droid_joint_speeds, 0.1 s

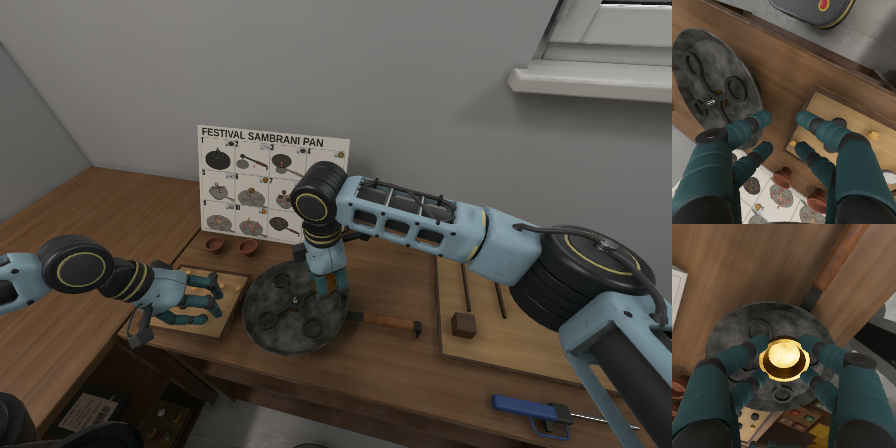R joints 83 -2 -85 81 83 -94 -130, 409 99 136, -1 0 -100, -84 -54 1, 27, tips 19 -21 130, 19 22 131, -19 23 131, -19 -22 131. L joints 66 113 -86 138 99 -48 -50, 324 314 106, 26 -38 -89, -31 84 -45, 23, tips 19 19 131, 19 -20 131, -19 -19 131, -19 20 131. Torso joints 642. Base. Head 12 45. Camera 132 19 584, 69 15 -71, 21 -98 0

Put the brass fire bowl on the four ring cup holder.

[0.02, -0.49, -0.03, -0.44, -0.05, 0.05, -0.54, 0.89, 0.000, 0.000, 0.000, 0.000, 0.000, 0.000, 0.000, 0.000, 0.000, 0.000, 0.000, 0.000, 0.00, 0.00, 0.00, 0.00, 0.00, 0.00, 0.01, 0.79, 0.000, 0.000, 0.000, 0.000, 0.000, 0.000, 0.000, 0.000, 0.000, 0.000, 0.000, 0.000, 0.000, 0.000, 0.000, 0.00, 0.00, 0.00]
